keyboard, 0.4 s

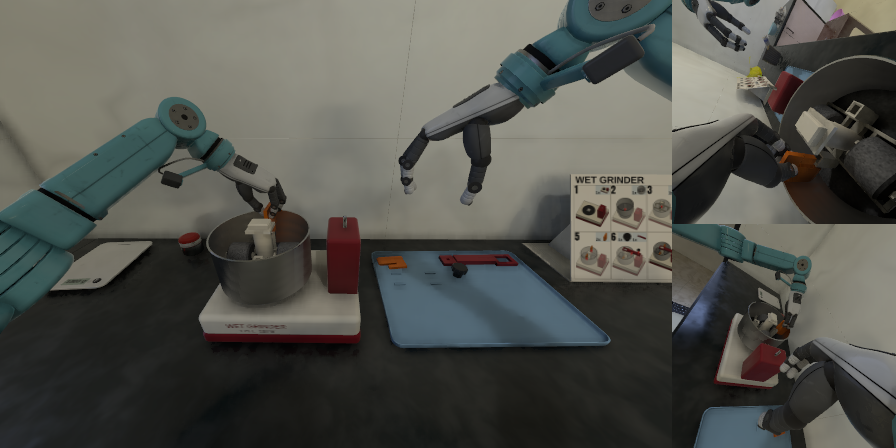R 151 120 317, 0 100 0, -84 0 54, 64, tips 15 7 125, 21 86 125, 5 86 125. L -158 228 462, 2 94 33, -100 1 2, 2, tips 16 -39 124, 22 -56 125, 5 -57 125. Base. Head 0 29. Camera 453, 0 49 87, 100 0 0

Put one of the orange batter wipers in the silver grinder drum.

R> x1 L> f9 x2
